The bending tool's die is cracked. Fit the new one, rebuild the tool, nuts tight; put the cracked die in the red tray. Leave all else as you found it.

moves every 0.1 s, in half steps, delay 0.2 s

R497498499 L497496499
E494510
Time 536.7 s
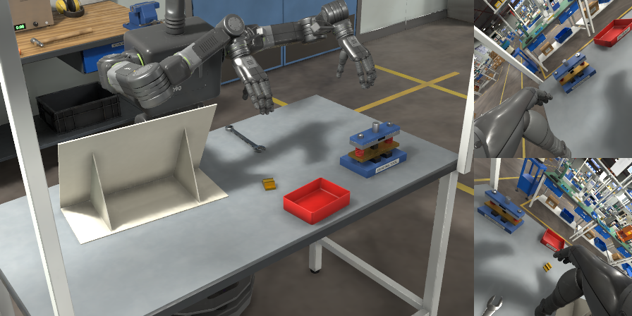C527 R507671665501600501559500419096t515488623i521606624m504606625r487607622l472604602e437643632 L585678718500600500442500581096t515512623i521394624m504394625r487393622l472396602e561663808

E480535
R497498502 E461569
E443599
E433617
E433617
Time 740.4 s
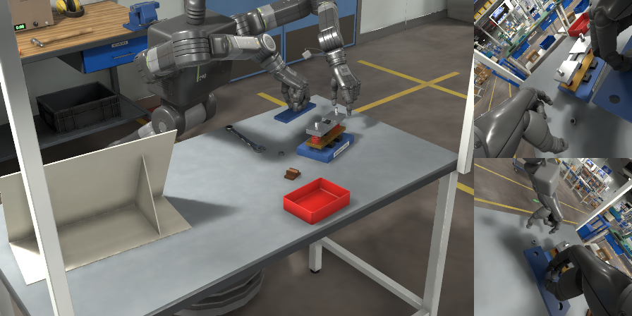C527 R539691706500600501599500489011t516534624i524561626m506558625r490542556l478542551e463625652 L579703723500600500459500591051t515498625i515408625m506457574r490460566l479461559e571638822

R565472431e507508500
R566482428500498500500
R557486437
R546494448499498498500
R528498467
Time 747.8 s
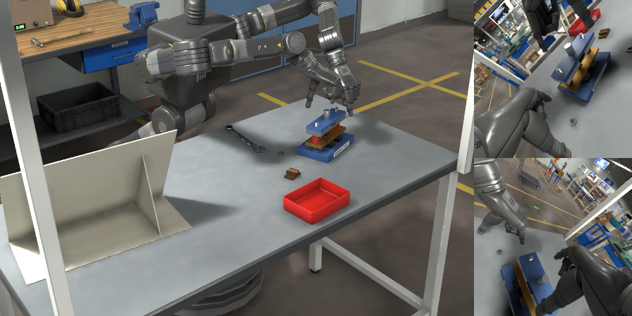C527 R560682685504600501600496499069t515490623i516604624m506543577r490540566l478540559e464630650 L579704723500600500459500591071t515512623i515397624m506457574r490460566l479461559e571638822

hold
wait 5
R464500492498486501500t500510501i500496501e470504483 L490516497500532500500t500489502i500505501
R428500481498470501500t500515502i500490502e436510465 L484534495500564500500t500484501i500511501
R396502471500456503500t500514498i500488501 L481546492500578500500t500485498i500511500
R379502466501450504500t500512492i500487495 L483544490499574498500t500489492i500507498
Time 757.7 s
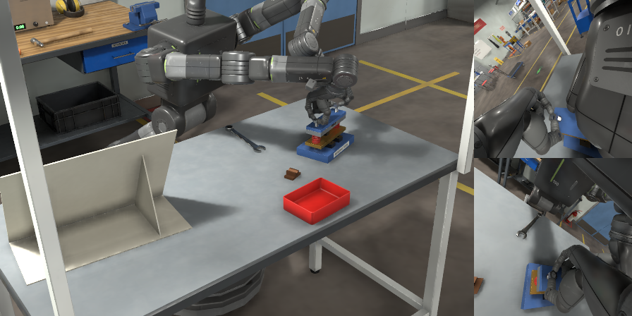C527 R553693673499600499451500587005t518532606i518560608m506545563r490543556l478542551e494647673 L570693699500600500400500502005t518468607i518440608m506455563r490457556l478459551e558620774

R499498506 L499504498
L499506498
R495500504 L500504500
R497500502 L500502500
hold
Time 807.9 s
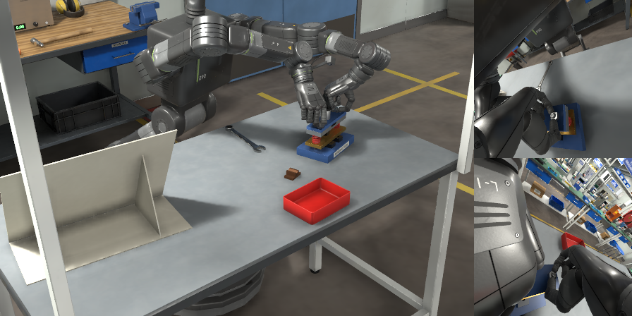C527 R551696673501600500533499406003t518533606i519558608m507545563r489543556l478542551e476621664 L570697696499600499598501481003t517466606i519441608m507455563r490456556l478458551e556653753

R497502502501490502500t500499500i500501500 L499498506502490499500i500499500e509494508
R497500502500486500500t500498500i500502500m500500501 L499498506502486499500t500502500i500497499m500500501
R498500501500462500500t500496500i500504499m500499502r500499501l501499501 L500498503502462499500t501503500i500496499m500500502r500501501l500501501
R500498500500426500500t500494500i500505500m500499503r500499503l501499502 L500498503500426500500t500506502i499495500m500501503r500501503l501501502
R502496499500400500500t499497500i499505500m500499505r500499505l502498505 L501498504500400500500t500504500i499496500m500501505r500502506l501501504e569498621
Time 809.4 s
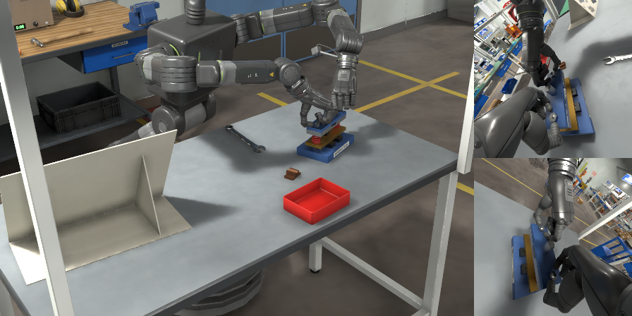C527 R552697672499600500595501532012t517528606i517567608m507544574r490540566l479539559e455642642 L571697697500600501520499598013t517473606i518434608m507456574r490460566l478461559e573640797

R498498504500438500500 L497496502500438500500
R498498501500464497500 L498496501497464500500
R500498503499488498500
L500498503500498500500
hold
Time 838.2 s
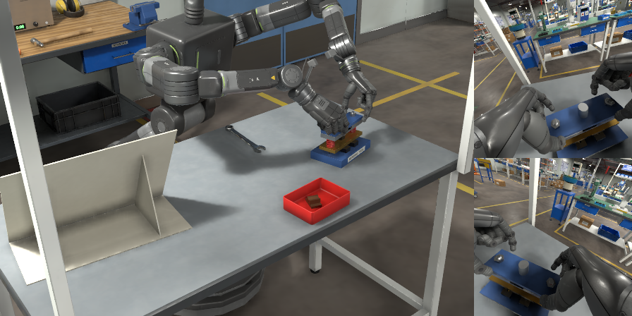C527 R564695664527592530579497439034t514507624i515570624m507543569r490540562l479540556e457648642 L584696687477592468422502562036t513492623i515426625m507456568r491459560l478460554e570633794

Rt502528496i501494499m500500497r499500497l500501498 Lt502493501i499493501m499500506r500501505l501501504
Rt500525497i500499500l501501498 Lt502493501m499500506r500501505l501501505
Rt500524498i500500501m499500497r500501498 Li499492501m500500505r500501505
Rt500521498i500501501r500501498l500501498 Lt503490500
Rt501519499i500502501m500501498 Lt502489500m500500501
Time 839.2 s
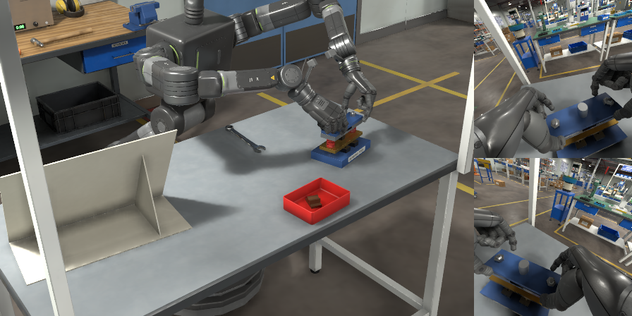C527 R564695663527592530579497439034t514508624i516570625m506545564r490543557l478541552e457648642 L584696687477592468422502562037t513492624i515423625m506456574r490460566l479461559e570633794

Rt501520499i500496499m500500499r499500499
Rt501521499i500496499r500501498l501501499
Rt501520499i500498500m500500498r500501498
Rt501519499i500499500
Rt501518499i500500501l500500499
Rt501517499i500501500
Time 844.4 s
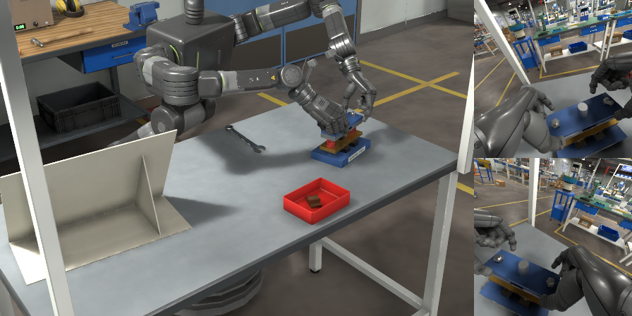C527 R564695663527592530579497439038t514506624i515576625m507544574r490540566l479539560e457648642 L584696687477592468422502562037t513492624i515423625m506456574r490460566l479461559e570633794

R487494510 L491492512t501502500
R489488508t500499500 L492486509t500501500
R491486504 L494486509
R493478498 L500480510
R494468492 L504470509
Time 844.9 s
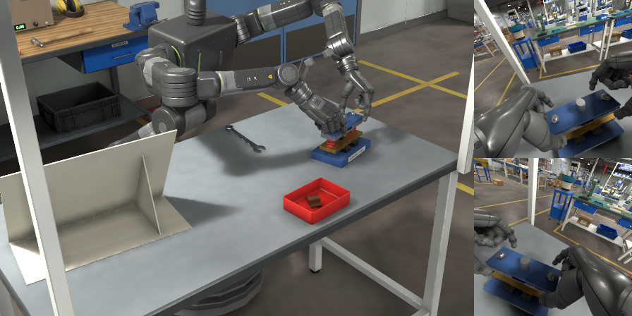C527 R561695665527592530578497438042t515508625i515586625m507544574r490540566l479539560e454647641 L582695689478592468423503563042t515492625i515414625m506456574r490460566l479461559e570632797

R493460490e491476502 L507462510
R492462493e494480502 L506464508
R492474496e496488501 L505476506
L501490502
L500498500
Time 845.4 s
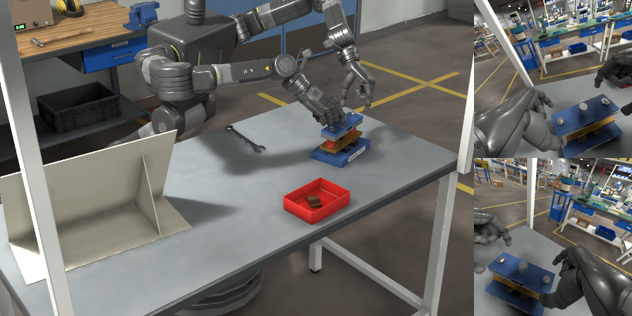C527 R560687663528591529578496438042t515508625i515586625m507544574r490540566l479539560e452643641 L583688691478592468423503563042t515493625i515414625m506456574r490460566l479461559e569629801

hold
hold
hold
hold
hold
R500500500
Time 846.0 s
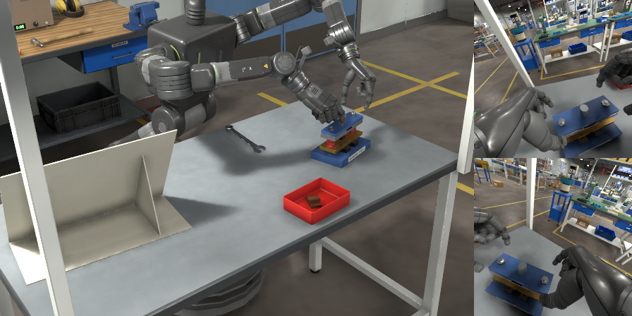C527 R559686663527592529578497438042t515508625i515586625m507544574r490540566l479539560e452643641 L584687691478592468423503563042t515493625i515414625m506456574r490460566l479461559e569629801

hold
R498500501
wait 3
R477500520496502495500t500503500i500495500 L475498516498500497500t500496500i500505500
R456502541492502493500 L452500533494500495500e494482532
R439502561490500490500i500495500 L433502551491500492500i500505500e495484549
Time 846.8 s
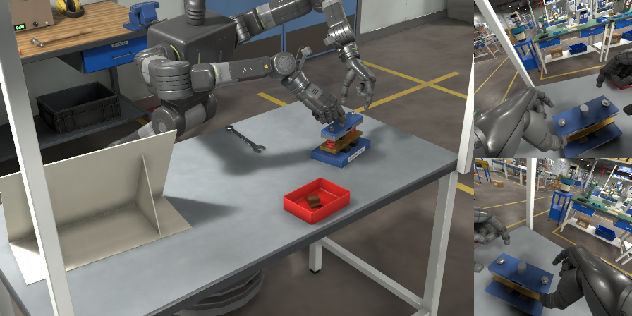C527 R559686663528592529578496438042t515508625i515586625m507544574r490540566l479539560e452643641 L583687691478592468423503563042t515492625i515414625m506456575r490460566l479461559e569629801

R433504568489500488500t500502500i500495500 L426508558490502487500t500497500i500505500
R437522565488500487500t500503500i500495500 L428526557488502484500t500497500i500505500
R447542555484500482500i500495500 L438542547486500481500t500497500i500505500
R465568534483500478500t500503500i500495500 L462566529482500479500t500496500i500505500
R482586516481500474500t500503500i500495500e505572494 L481580512479500476500t500496500i500505500e525594504
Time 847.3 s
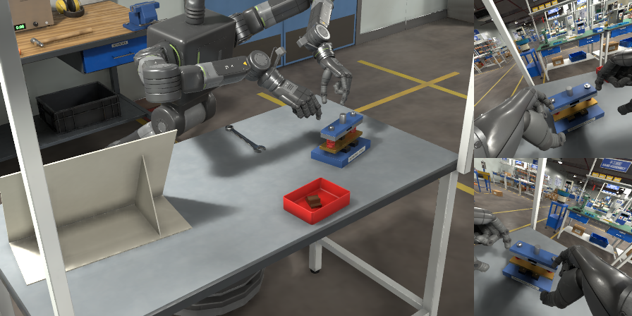C527 R544689677538591520576482438033t515512625i515577625m507544574r490540566l479539560e444644638 L567690704488591460424517563032t515487625i515423625m506456575r490460566l479461559e569629813

R495586504482500476500t500504500i500495500e510572497 L496584501480500477500t500496500i500505500e521596494
R500576500483500480500t500505500i500495500 L498576497483502480500t500495500i500505500e514588489
R503570498486500485500t500505500i500495500 L500568497486502485500t500495500i500505500e510576493
R508562494490500487500t500506500i500494500 L504558495489500488500t500495500i500505500e504564489
R513546490494498492500t500506500i500494500 L510544490493500490500t500495500i500505500e503546488
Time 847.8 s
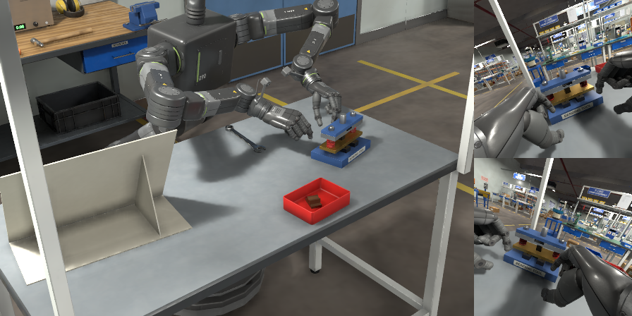C527 R542710680554584506571459442023t515518625i515569626m507544574r490540566l479539560e445660637 L565709705504584446429540558022t515481625i515431625m506456574r490460566l479461559e574650814

R518528484496500495500t500506500i500494500 L515526486t500495500i500505500e501526484
R520516480499500498500t498503500i500494500 L521512484499500498500t500495500i500505500e500510487
R525512476t497502501i500494500 L526508481500498500500t499497500i500506500e501504484
R528508474498498501500t497500501i501494500 L526506478t499498500i501506500e501502482
R527506472498498501500t497500501i501496500 L525504476500496500500t498498501i500503501e501504482
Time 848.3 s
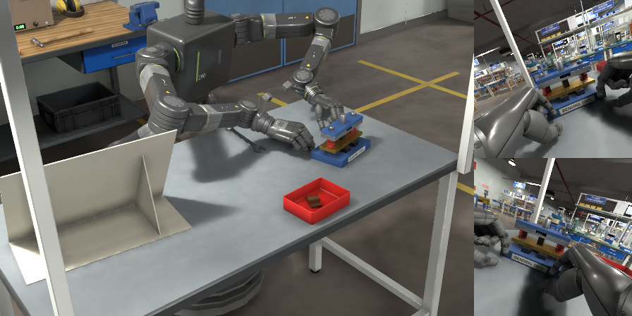C527 R546717677559581504568452445004t518532623i516559626m507544574r490540566l479539560e446668638 L568717702508581442432547556007t517470624i516439625m506456574r490460566l479461559e575659812

R527506470500498500500t497501501i500500502 L526502475i500500502e500498477
R530508467500498500500t497502501 L530502473500494500500t499497500i499497502e500498477
R535508464498498501500t497504500 L531504472t499494500
R537508462500498503500t496507500 L533504470502494499500t499493500
R535508466501498502500t496507499 L531504474t499492500
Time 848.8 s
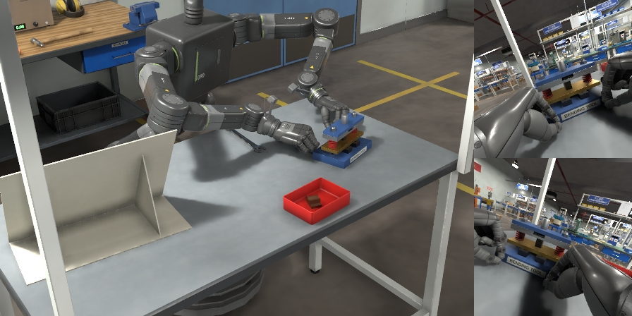C527 R551717672559581505570452447000t519534625i518544623m507544574r490540566l479539560e447667638 L572717698510581442430547554000t516467625i518457623m506456574r490460566l479461559e575659808

R530506470500498500500t496507499 L528504477500496500500t499492499
R522506479t497507497i499500500 L522506483500496500500t500488496i500502500m500500499r500499499
R514506485t498516494i501491496m500500498r500500498l500500498 Lt501478492i502512495m500500497r500500497l500500498
Rt500526489i504481490m500500497r500500497 Lt503469486i504522488r500500497
Rt501532485i505476486m500500497r500500497l500500497 Lt500493498i499497501m500500497r500500497l500500497
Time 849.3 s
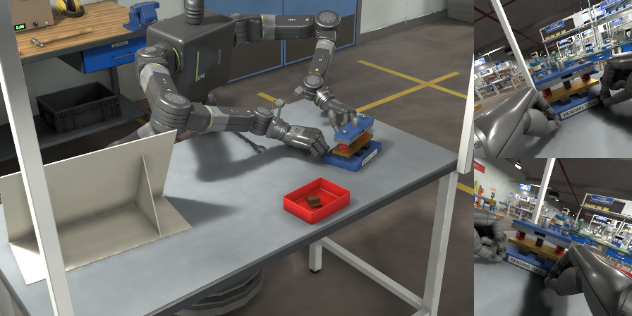C527 R557717667559581507572453449000t518537625i517547624m507544574r490540566l479539560e448666638 L577717693511581443429547552000t515463626i518454624m506456574r490460565l479461559e575660804

Rm500500497r500500497 Lt500494499i498494502m500500499r500499499l500500499
Rm500500497r500500497l501500498 Lm500500501r500500501l500500501
Rm500500497r500500497l501501498 Lm500500502r500500503
Rm500500497r500500497l501501498 Lm500500502l501500502
Rm500500497r500500497l500500498 L510504497t502495499m500500502
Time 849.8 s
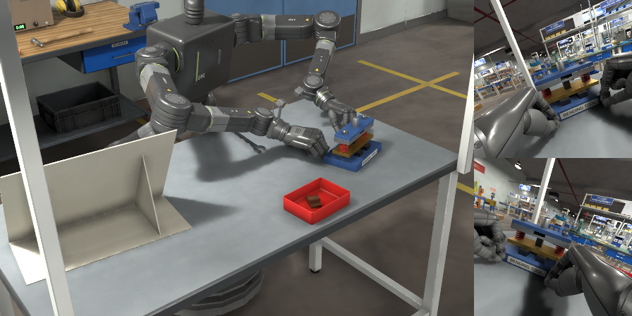C527 R557717667559581507571452449000t518537625i518545623m507544569r490540561l479540556e448666638 L577717693511581443429547552000t513462626i518454624m506456572r490460563l478461557e575660803

Rm500500497r500501497l500500498 Lr500500501l500500501
Rm500500497l500500498
Rm500501498l500501498
Rm500501498r499501499
Rr499501499l500501499
Rr499501499
Rr500502499
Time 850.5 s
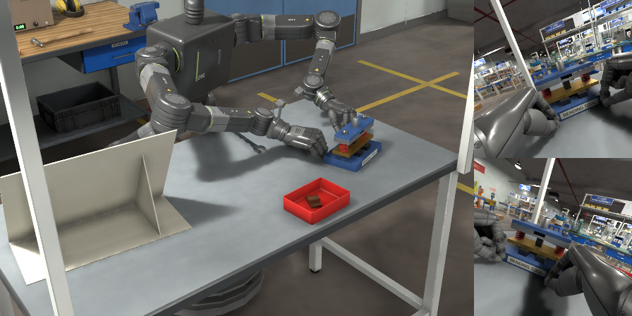C527 R557717667559581507571452449000t518537625i518545624m507545563r490542556l479541551e448666638 L577717693511581443429547552000t513462626i518454624m506456574r490460566l478461559e575660803

hold
Rr500501500
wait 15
R514504485 L520504490
R525504476 L531504482
R534504469 L542506476e500494483
R539506466 L545506473500500500500
R534506472498508501500 L546506478501506502500t500493498
R528506481498516501500e530500510 L546506481501512502500
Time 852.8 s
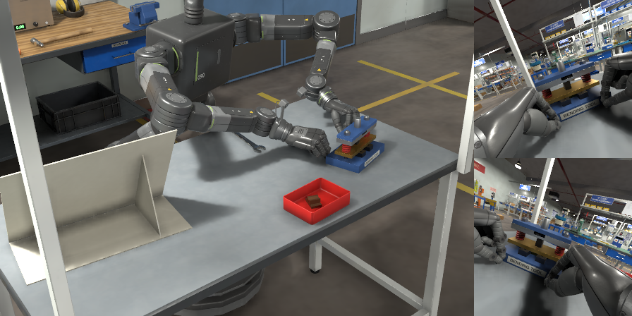C527 R560717665559581507572452449000t518537625i518544623m507545563r490543556l478542551e450666639 L580717691511581443429547552000t515464626i518455624m506456574r490460566l478461559e575660802

R524506489500520500500e534502512 L548506481502516499500
R522506493500522500500 L548506481500518497500
R521506494500524500500 L550504480500520500500
R519504496498526501500 L549504478500522500500
R519504496501526502500 L546504478500522500500
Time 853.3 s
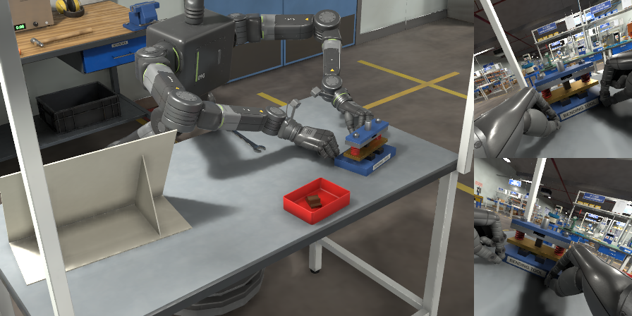C527 R566717662559581500565452441000t517537625i518545623m507545563r490543556l478542551e457666641 L589717686504581442436547561000t515464626i518455624m506456574r490460566l478461559e575659801

R518504497501522502500 L540506480500520497500
R512506496500514500500t503532485 L528506487500512497500
R504506499 L516506495
R494504509e505498504 L503506508
R484502522501502502500e503494500 L492502523500498500500
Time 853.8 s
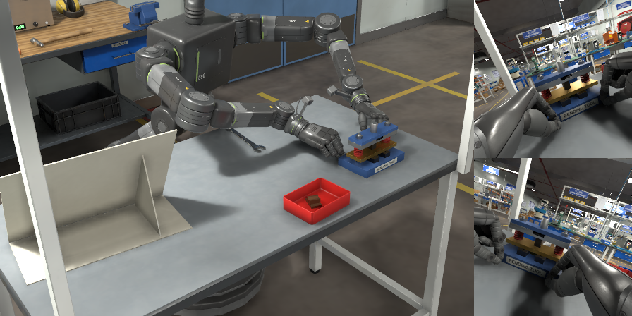C527 R569717662558581490554452430000t516537625i518545623m507545563r490543556l478542551e465669645 L596717682494582442447546571000t515465626i518456623m506456574r490460566l478461559e575661799

R475492534i505475486 L482492536
R471482537 L475482539t503473489i504521490m500500498r500500498l501500499
R476480528 L477478530t504469486i505528486m500500497r500500497l501500497
R488486514 Lt504471487i505526487m500500497r500500497
Lt505475489i504523489m500500497r500500497l500500497
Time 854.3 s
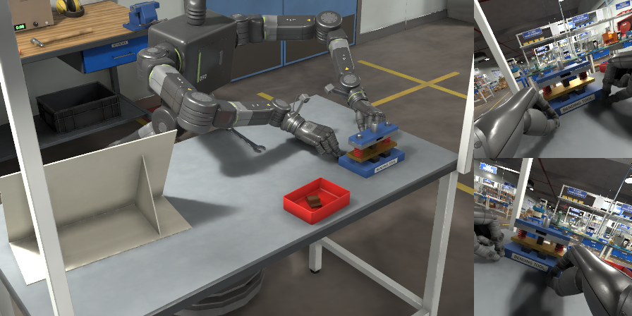C527 R566716668557581489553453430000t516539624i517547624m507545563r490543556l478542551e465668645 L593716687494582442447546571000t514459625i517450625m506456573r490460565l479461559e576659805

Rt503531485 L499500498t505491498i501507498m500500497r500500497
Lt504496499i500502499r500499499l500499499
Lt503499500i499499500m500500501r500499502l500500501
Lm500500504r500500503l500500503
Lr500500503l500501503
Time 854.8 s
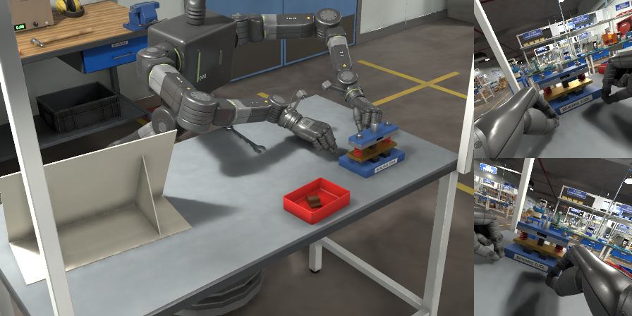C527 R564715669557581489553453430000t515539624i517548624m507545563r490543556l478542551e465668645 L592715689494582442447546571000t513459625i517450625m506456569r490460561l479460555e575658807

R497498500 Lt502496499m500500503r500500503l500501502
Ll500500502
R497498500
Lm500500501
hold
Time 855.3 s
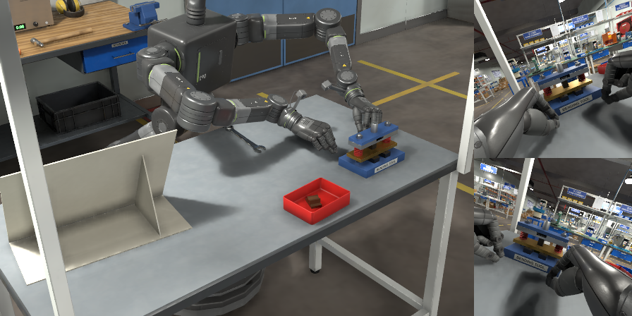C527 R564715669557581489553453430000t515539624i517548624m507545563r490543556l478542551e465668645 L592715689494582442447546571000t513461625i517450625m506456573r490459566l478461559e575658807

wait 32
Lt502495499i500501500
hold
Lt504480493i503516494m500500499r500500499l501500499
Lt504475489i504523489m500500497r500500497l501500497
Lt503485495i502512495
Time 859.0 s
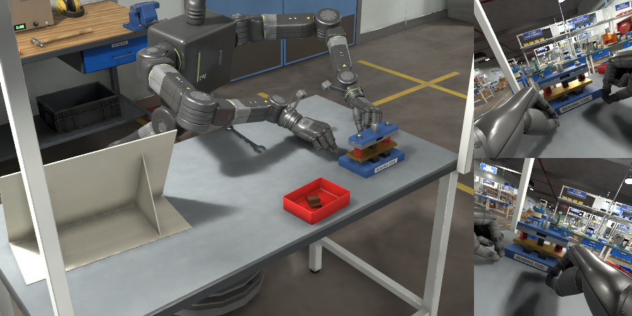C527 R564715669557581489553453430000t515539624i517548624m507545563r490543556l478542551e465668645 L592715689494582442447546571000t513459625i517449626m506456574r490459566l478461560e575658807

Lt503498500i500499501m500500498l500500498
Lt506475489i504523489m500500498r499500498
Lt506471486i505527486m500500497r500500497l500500498
R494492502t503530486i505475486 L497492502t506472487i505526487r500500498
R475464506501502504500t502516493i502489494m500500503r500499502l500499501e494474495 L490470517509498498500t506492497i501508497m500501500r500499500
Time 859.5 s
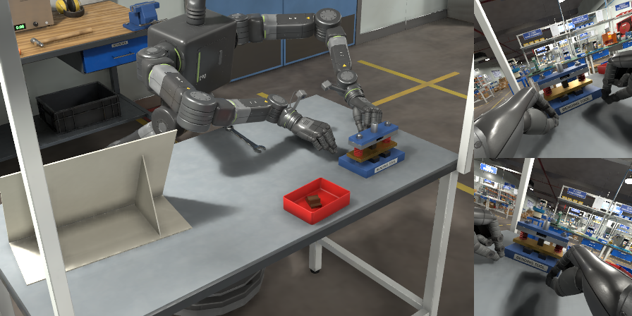C527 R564715669557581489553453430000t515539624i517548624m507545563r490543556l478542551e465668645 L592715689494582442447546571000t511457624i517450625m506456570r490459562l479461556e575658807

R454432512502504509500t500488501i498521503m500499506r500499503l501499503e480450487 L483446538519496498500t502529504i497471504m500500504r500500502l500500502
R431404512504504512500t500469500i497535502m500499510r500498508l501498507e463434480 L481430554524496499500t504549502i497451501m500500505r500502503l500500503
R419398506505504516500t500469501i498537501m500499508r500498507l500499504e453430481 L482434566526496501500t504548499i499449497m500500504r500501503l500500503
R424412489505504516500t500477499i500523498e446440481 L492448566523494500500t503531495m500500502
R438434474505504514500r500500502l500500502e442454483 L497460560519496498500r500500502l500500502
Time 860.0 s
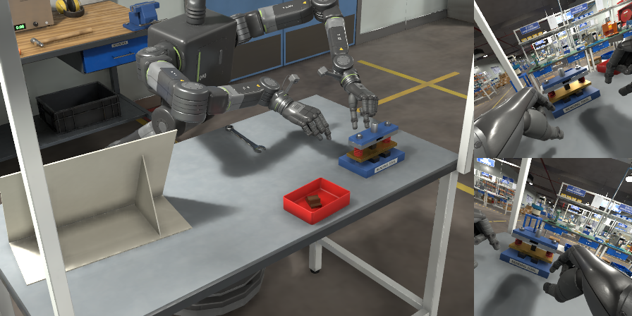C527 R554701671552585489554458428023t515520625i515574627m507543571r490541562l479539556e461659642 L589705698496588452446538575041t513491627i515414628m506456573r490461563l479461557e573640808

R444446465504504512500r500500502 L502470556517496500500r500500502e470444527
R441444465503504510500 L502468556517498500500r500499501e481472547
R435440464503504510500l500500501 L499468561516498501500e485488556
R430434463504504512500 L498464564516498498500e482486559
R418428454504504515500 L497464575519496498500e479492566
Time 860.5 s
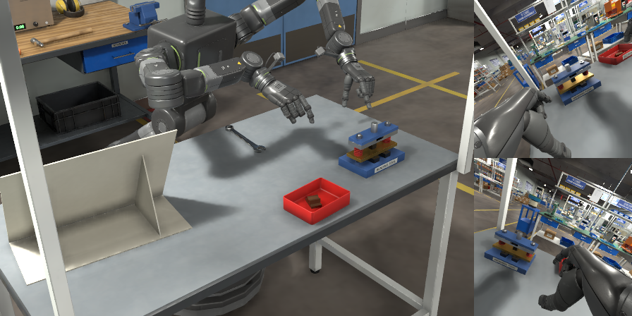C527 R537685664542590491556466424046t515505624i515589625m507543574r490540566l478539559e445647638 L589696713498594466443527578069t515512623i516399625m506456574r490460566l478461560e565621816

R409420446505506516500l501500501 L498460584520496500500e479506578
R405416441505506516500 L497458590523496500500e482526589
R405416441505506516500 L497456592523498500500e486546588
R405416441505504516500 L497456592523498500500e487556580
R405418441505506516500 L497456590523496500500e489558568
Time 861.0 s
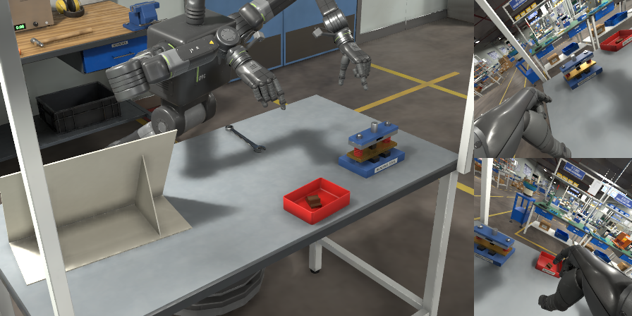C527 R516666651530595493556476421046t515505624i515589625m507543574r490540566l479539560e422640637 L589687734499598481440515579069t515512623i516399625m506456574r490460566l478461560e560621835

R405426437505506516500 L498458587522496499500e489556556
R404430429504506515500 L499460581522496499500e491548542
R401440422504504515500 L499474556
R397448417504504512500
R398462414503504510500 L501496504
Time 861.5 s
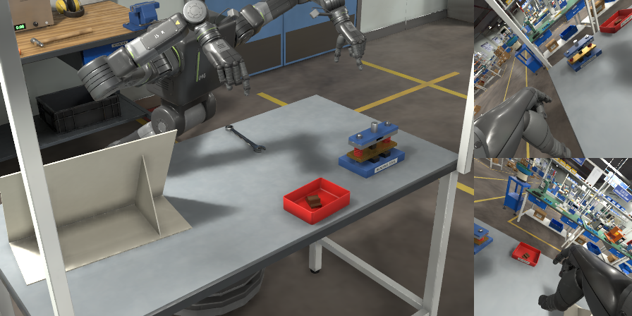C527 R491647635517598496555487417046t515505624i515589625m507543574r490540566l479539560e403640641 L588677756500600499438501579069t515512623i516399625m506456574r490460566l478461560e557636852

R399472413503504510500
R400484410502502509500
R403494408500502507500
R405498407500502507500
R405498407500504507500
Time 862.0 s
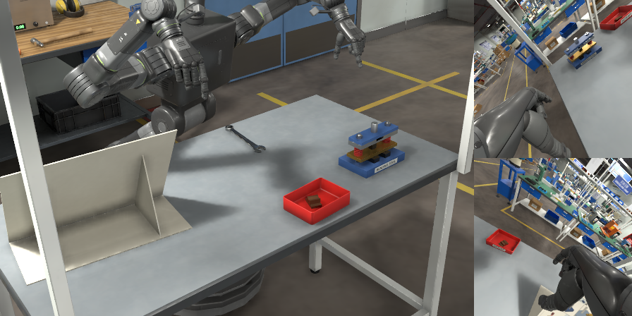C527 R465640613509600499554494416046t515505624i515589625m507543574r490540566l479539560e392645643 L589676757500600500438500578069t515512623i516399625m506456574r490460566l478461560e557637853

R403498408500502507500
R403498408500502507500e492498506
R405498407499502506500e497490502
R403500405499504506500
R405506407
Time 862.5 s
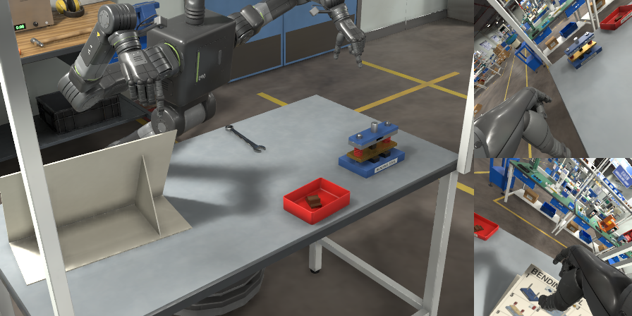C527 R440640589503600501552499415046t515505624i515589625m507543574r490540566l479539560e388649645 L589676757500600500438500578069t515512623i516399625m506456574r490460566l478461560e557637853

R405514407
R413516418
R424516432497500502500
R454506459
R485498486
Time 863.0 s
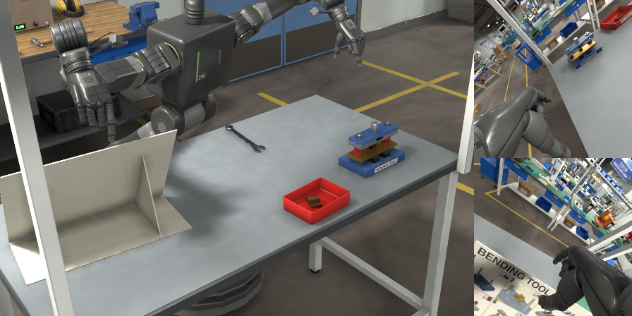C527 R417644566502600501551500414046t515505624i515589625m507543574r490540566l479539560e391644644 L588676757500600500438500578069t515512623i516399625m506456574r490460566l478461560e557637853

hold
hold
R501496502
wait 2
L502500503
hold
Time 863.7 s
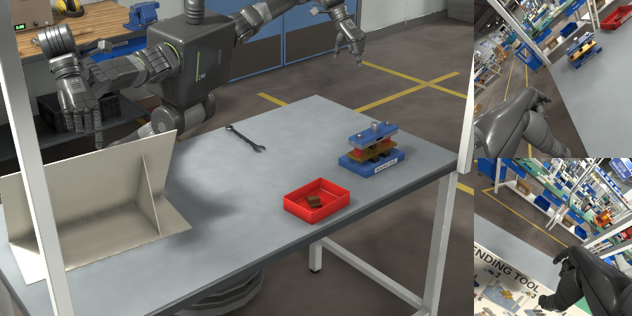C527 R413644562501600500551500414046t515505624i515589625m507543574r490540566l479539560e394642644 L588676757500600500438500578069t515512623i516399625m506456574r490460566l478461560e557637853

hold
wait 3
Rt500498501i501503501m499500506
Rt500492500i504507501m498506524
Rt500487500i506512500m498530544
Rt500487499i506512499m503553542
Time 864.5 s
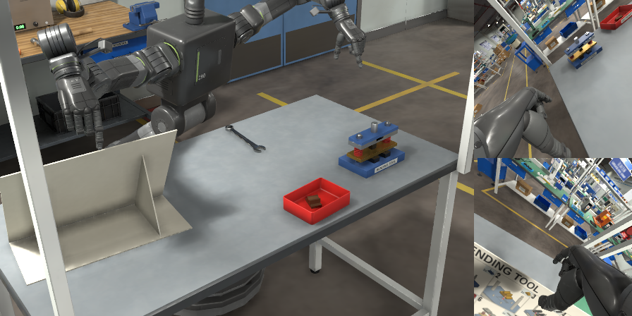C527 R413644562501600500551500414049t515503625i516591626m506543578r490540566l479539560e394642644 L589676757500600500438500578069t515512623i516398625m506456574r490460566l478461560e557637853

Rt500492498i502505499m504552524
Ri502503499m500532505
Rm499515500
hold
hold
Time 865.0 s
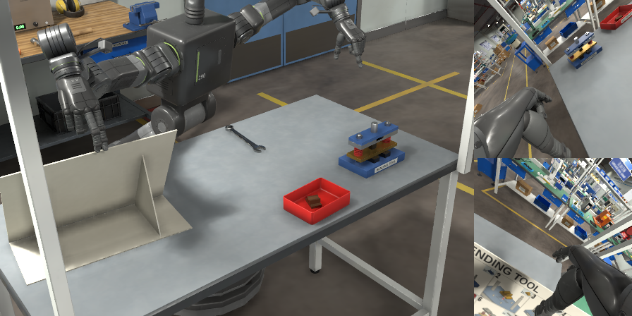C527 R413644562501600500551500414096t515488623i524606624m507601625r490540566l479539560e394642644 L589676757500600500438500578070t515512623i516398625m506456574r490460566l478461560e557637853

hold
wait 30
R498514507t500509502i500493502m500498500
R494532512t500514502i500487502m500492500
R489544516t500516501i500485501m500489500
R489542518t500512500i500490500m500489500
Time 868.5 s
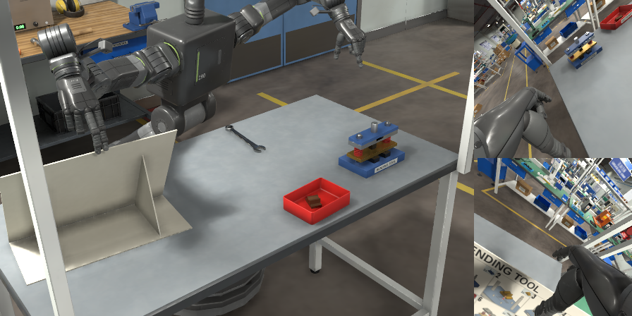C527 R413645562501600500551500414096t515490623i524604625m506606626r490540566l479539560e393643644 L589676757500600500438500578070t515512623i516398625m506456574r490460566l478461560e557637853

R490542517t500511500i500491500m500489500
R492540516t500512500i500490500m500488500
R496524511t500507500i500490500m500488500
R499508506503500500500t500504500i500491500m500488500
R500498503t500502500m500495500
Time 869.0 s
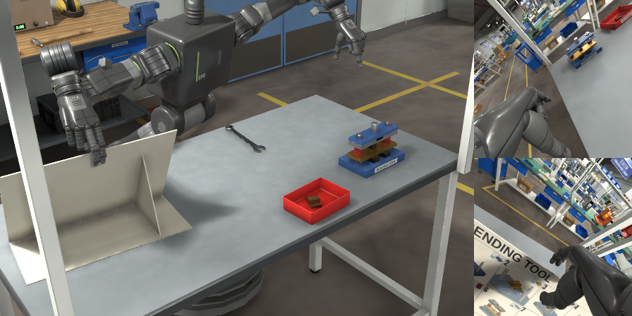C527 R410657566501600500551500414058t515512625i524584626m506587626r490540566l479539560e383653647 L589676757500600500438500578070t515512623i516397625m506456574r490460566l478461560e557637853

R501496502500500500500t500503500m500495500
Rt500503500
R500496503t500503499i500497499m500497499r500500499l500500499
Rt500502500i500499500m500499500l500499500
Rt500504500i500494500m500495500
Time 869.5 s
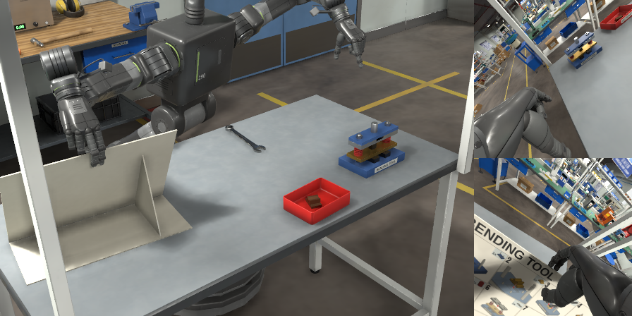C527 R410658566501600501551500414042t515518625i524575626m506575626r490540566l479539560e383653648 L589676757500600500438500578070t515512623i516397625m506456574r490460566l478461560e557637853

R501496502
Rt500504500i500493500m500495500
Rt500504500i500494500m500495500r500500501l500501500
R501496502t499504500i500494500m500495500
Rt499504500i500493500m500495500
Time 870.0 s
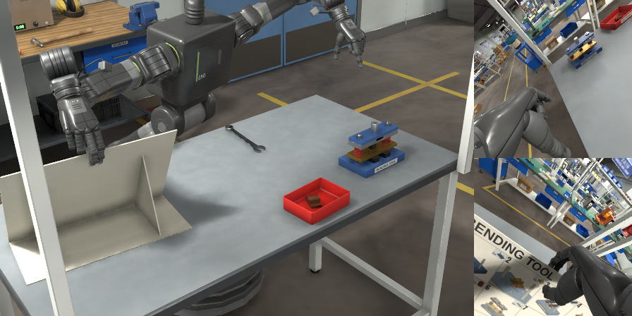C527 R410658566501600501551500414030t516523624i524568626m506569625r490540566l479538560e383653648 L589676757500600500438500578070t515512623i516397625m506456574r490460566l478461560e557637853

Rt500504500i500493500m500495500
Rt500505500i500493500m500495500
Rt500505500i500493500m500495500
Rt500505500i500493499m500494500
Rt500505500i499498499m500494500
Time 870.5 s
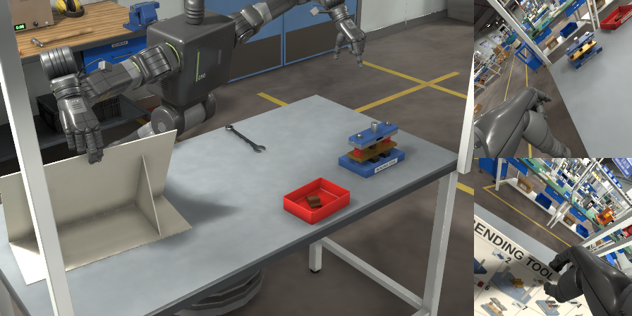C527 R410658566501600501551500414015t515529624i524557626m506561626r490540566l479539560e383653648 L589676757500600500438500578070t515512623i516397625m506456574r490460566l478461560e557637853

Rt500505500m500494500
Rt500502499i500498499m500499499
Rt501507498i499494499m500498498r500500499l500500499
Rt501513495i498491497m500496497r500500497l500500497
Rt502517494i497490496m499494497l501500497
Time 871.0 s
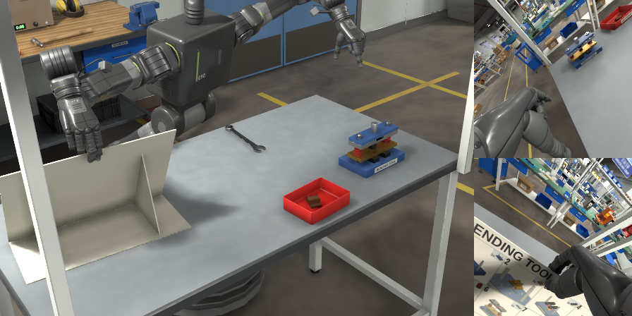C527 R410658566501600501551500414004t515534625i524553625m506553625r490540566l479539560e383653648 L589676757500600500438500578070t515512623i516397625m506456574r490460566l478461560e557637853

Rr500500497
R501494504i498490497m500495498r500500497l501501498
R502494506r500500497l501500498
Ri498490496r500500497l500500498
R502496503i496488495r500500497l500500498
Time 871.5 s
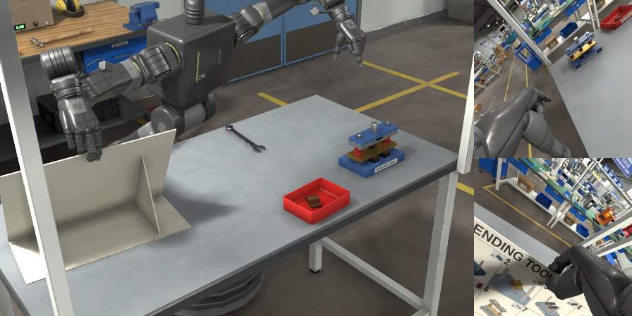C527 R410658566500600501551501414001t515536624i524552626m506552624r490540562l479540556e383653648 L589676757500600500438500578070t515512623i516396624m506456574r490460566l478461560e557637853

hold
Ri497490496r500501497l500501498
hold
R503496508
R516496528r499501499l500501499
